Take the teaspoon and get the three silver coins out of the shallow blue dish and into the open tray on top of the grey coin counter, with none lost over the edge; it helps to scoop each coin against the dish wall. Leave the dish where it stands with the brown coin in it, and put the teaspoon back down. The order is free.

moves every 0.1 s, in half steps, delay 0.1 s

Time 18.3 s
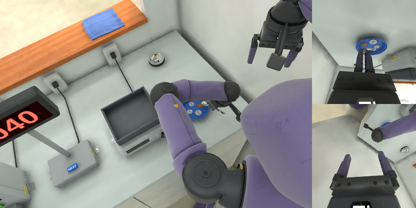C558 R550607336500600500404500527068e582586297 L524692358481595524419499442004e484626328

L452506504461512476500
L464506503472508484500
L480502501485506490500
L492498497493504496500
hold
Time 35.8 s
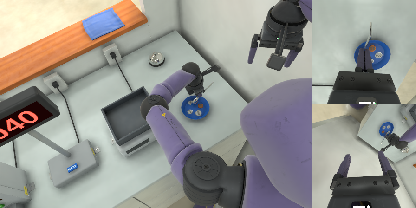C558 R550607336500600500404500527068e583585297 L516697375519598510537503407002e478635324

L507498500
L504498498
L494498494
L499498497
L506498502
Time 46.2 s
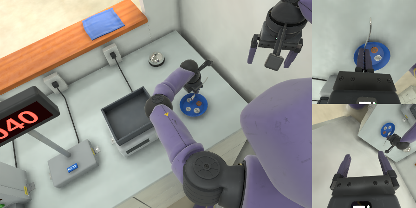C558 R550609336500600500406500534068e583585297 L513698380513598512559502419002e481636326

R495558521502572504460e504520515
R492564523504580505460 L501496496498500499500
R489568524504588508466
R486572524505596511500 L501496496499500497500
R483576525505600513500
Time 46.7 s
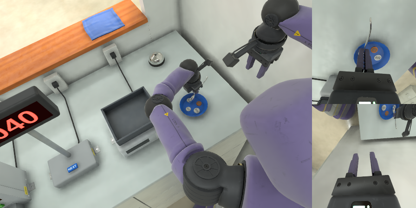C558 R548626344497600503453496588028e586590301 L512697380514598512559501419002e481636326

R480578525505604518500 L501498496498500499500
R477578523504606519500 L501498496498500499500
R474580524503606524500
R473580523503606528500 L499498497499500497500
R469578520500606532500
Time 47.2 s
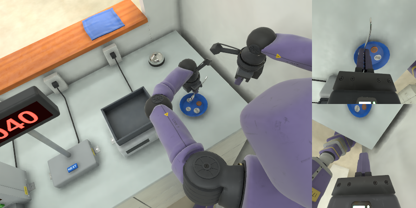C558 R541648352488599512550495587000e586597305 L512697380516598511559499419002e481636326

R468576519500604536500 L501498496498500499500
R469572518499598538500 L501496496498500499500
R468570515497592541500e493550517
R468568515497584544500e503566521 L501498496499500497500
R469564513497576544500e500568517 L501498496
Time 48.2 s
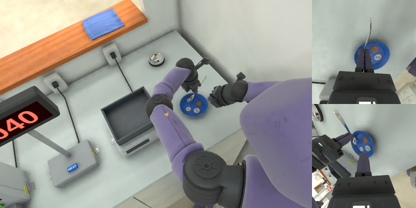C558 R524687363461581543569557455000e583623311 L512697381519598508559495419002e481637326

R484536506513504513500e492562494
R485532504512500511500e489556491
R488528504512500508500e489554488
R492522502508500506500e486544488
R494518501505500503500e482532490
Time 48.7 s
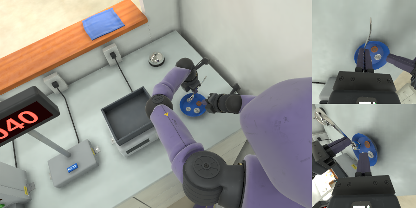C558 R518697366452571552558570457000e581638310 L512697381519598508559495419002e481637326

R497514501e484524492
R501510498e486518493
R502504494
hold
hold
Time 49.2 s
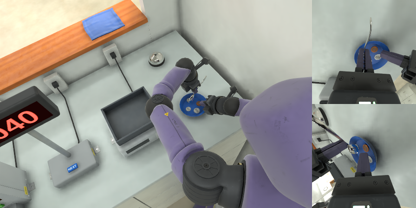C558 R517701368451569553557571458000e578644308 L512697381519598508559495419002e481637326

hold
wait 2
R500502493
R497506493
R497508493
R498506492
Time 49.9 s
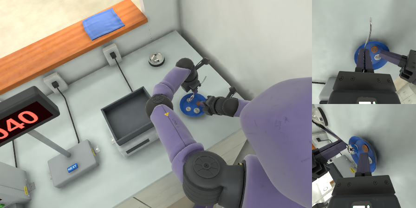C558 R516703368451570553557571458000e576645307 L512697381519598508559495419002e481637326

R501504491
R503502492
R503502492
R504502491
R502500489
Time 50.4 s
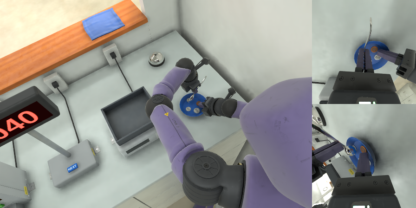C558 R516705368451570553557571458000e574646306 L512697381519598508559495419002e481637326

R504500491
R504502491
R504502491
R504504491
hold
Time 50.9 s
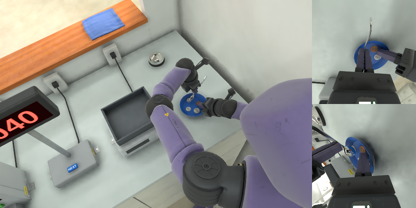C558 R516705368451569553556572459000e574647306 L512697381519598508559495419002e481637326

hold
L504498498
L506500502
R504502491 L508500503
R504500491 L506498502
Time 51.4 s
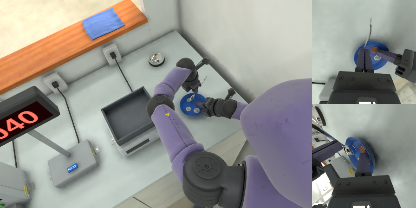C558 R516705368451569553557572459000e573647306 L512698381519598508559495419002e483637326

L501498498
L496498492
L498498496
L504498501
L502498497
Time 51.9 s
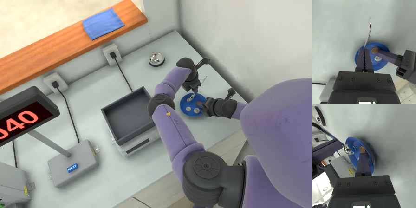C558 R516705368451569553557571459000e574647306 L512698382519598508559495419002e483637327

L494498494
L498498496
L504498501
L501498498
L496498492
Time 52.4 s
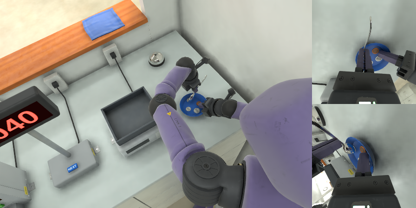C558 R516705368451569553557571459000e574647306 L512698383519598508559495419002e484637327

L497498493
L501498498
L504498498
hold
R504502491
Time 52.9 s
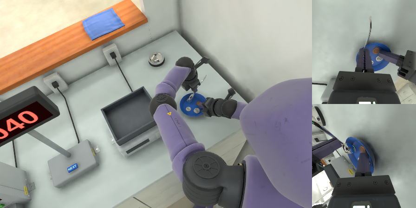C558 R516705368451569553557571459000e574647306 L512698383519598508559495419002e484637327

hold
hold
R505490489496498495500
R510476485494498491500
R517456482493496486500 L502496494503500502500
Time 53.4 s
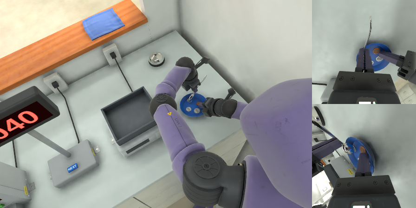C558 R516705368452571552558570458000e574646306 L512698383519598508559495419002e484637327

R523440477489492481500 L503496492508500506500
R528428473487488477500 L503496492510500507500
R535422473485486476500 L503494492508500506500
R539420474483486474500 L503494492509500504500e496492502
R541418475482486476500 L503496492510500507500
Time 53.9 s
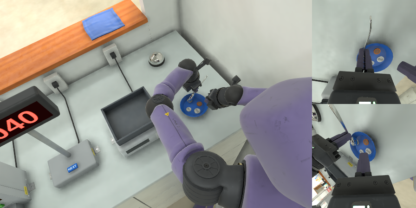C558 R522689363463583541573553457000e583630311 L512698382515598514559503419002e481637326

R541420475484486477500 L503496492517500514500
R542420473484484477500 L504496491525500520500
R542420473483484479500 L505496489528500519500
R543420476483484479500 L507498490527500521500
R542418477482484481500 L507500490528500523500
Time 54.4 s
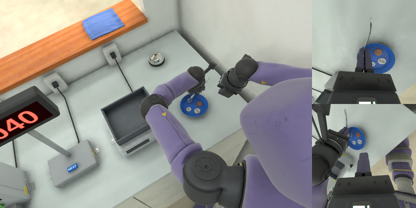C558 R534667358479595524588529462000e588615311 L513697381502595533557526422002e477634324

R540418476483484482500 L507500490529502522500
R537418477487484484500 L504502491529502522500
R534418477487486487500 L503502492529502522500
R528430483493488493500 L506500494529502522500
R519446486497490498500 L504502493529500522500
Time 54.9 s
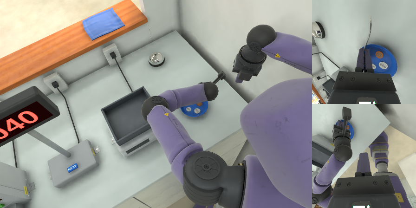C558 R544644353492599509596510473000e587604308 L514698379483581557547557433002e479636325

R511470491500494500500 L504502493528500523500
R504490493 L503504495527500525500
L502502497528500523500
L501498496526500522500
L501494496524500521500e532514507
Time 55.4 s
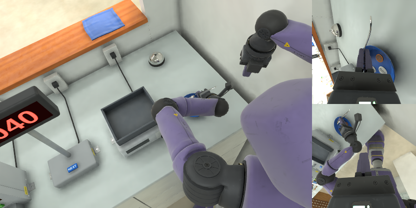C558 R547637352493599508597509478000e587600306 L515699379468557575531581451002e485643326

L502490497523500520500
L502486497519500518500
L503482495518500517500
L504476493515500513500
L503474492514500512500
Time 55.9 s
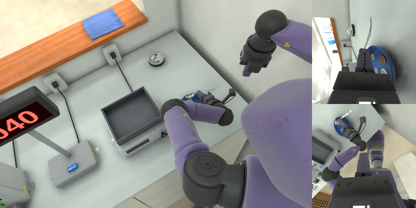C558 R547637352493599508597509478000e587600306 L515696379459534585515594469002e491646327

L502482494
hold
hold
hold
hold
L501498498502500501500
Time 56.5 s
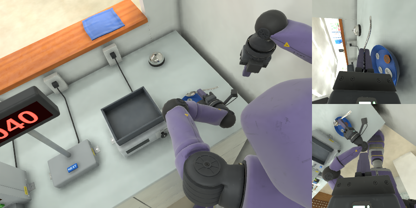C558 R547637352493599508597509478000e587600306 L515693378458527586510596474002e492646327

R503498492
R504498491 L501498498
hold
R503500495
hold
hold
